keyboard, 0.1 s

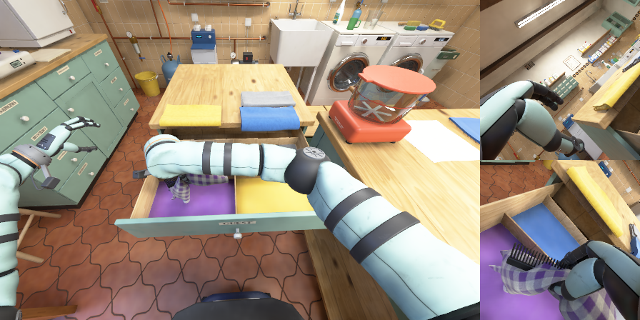R -165 441 291, 1 99 -14, -5 14 99, 3, tips 12 32 103, 17 48 105, 3 48 105. L -441 336 368, 27 64 71, -23 76 -60, 59, tips 13 -4 105, 18 -76 106, 3 -75 105. Base. Head -3 34. Camera 1242, 1 77 64, 100 -2 0

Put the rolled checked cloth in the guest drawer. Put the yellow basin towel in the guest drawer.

R> a5 f2 e1 x3
